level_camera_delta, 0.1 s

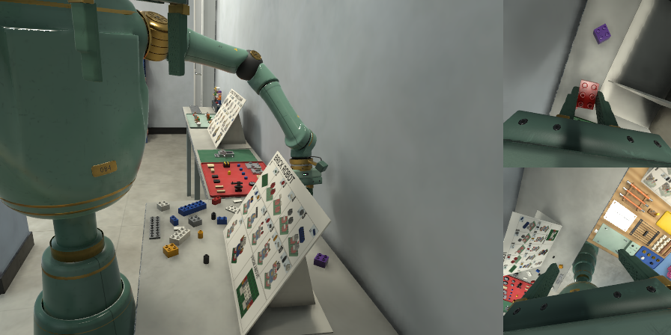R -129 39 429, 0 100 0, -56 0 -83, 110. L 180 471 961, 10 96 -25, -94 1 -35, 31. Base. Camera 567, 2 34 94, 100 -6 0

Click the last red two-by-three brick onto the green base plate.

R500500500 L487492525500466501469 B500500500
